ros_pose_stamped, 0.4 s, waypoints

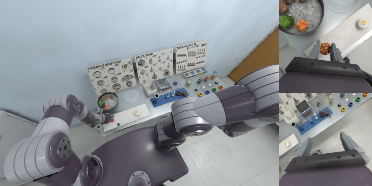R 101 -492 301, 58 -32 -75, -48 -88 1, 94. L 392 70 88, 36 -40 -84, -75 -67 0, 35. Base. Camera 6 -29 885, 52 -21 -83, -38 -92 0
right_pose: {position: {x: 0.1015, y: -0.4917, z: 0.3009}, orientation: {x: 0.906, y: -0.228, z: 0.345, w: 0.090}}
right_gripper: {position: 0.0940}
left_pose: {position: {x: 0.3917, y: 0.0696, z: 0.0877}, orientation: {x: 0.876, y: -0.392, z: 0.257, w: 0.114}}
left_gripper: {position: 0.0351}
base: {forward: 0.0000, left: 0.0000, turn_left: 0.000}

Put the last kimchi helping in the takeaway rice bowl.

right_pose: {position: {x: 0.1021, y: -0.4918, z: 0.3007}, orientation: {x: 0.906, y: -0.228, z: 0.345, w: 0.090}}
left_pose: {position: {x: 0.4710, y: 0.0461, z: 0.1051}, orientation: {x: 0.907, y: -0.312, z: 0.267, w: 0.091}}
left_gripper: {position: 0.0339}
